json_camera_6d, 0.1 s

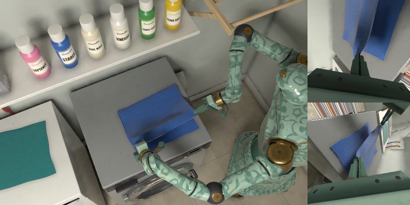R 212 47 1487, -78 44 44, -58 -24 -78, 3. L -77 205 1415, -35 -23 91, 30 89 34, 3. Camera 2305, -2 -45 -90
{"right": {"position": [0.212, 0.047, 1.487], "rotation": [0.242, 0.864, -0.443, -0.577, -0.239, -0.781], "gripper": 0.003}, "left": {"position": [-0.077, 0.205, 1.415], "rotation": [0.890, -0.388, 0.240, 0.297, 0.892, 0.340], "gripper": 0.003}}

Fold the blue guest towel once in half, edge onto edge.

{"right": {"position": [0.215, 0.051, 1.489], "rotation": [0.242, 0.868, -0.435, -0.589, -0.224, -0.776], "gripper": 0.000}, "left": {"position": [-0.076, 0.211, 1.415], "rotation": [0.890, -0.389, 0.239, 0.296, 0.890, 0.346], "gripper": 0.000}}
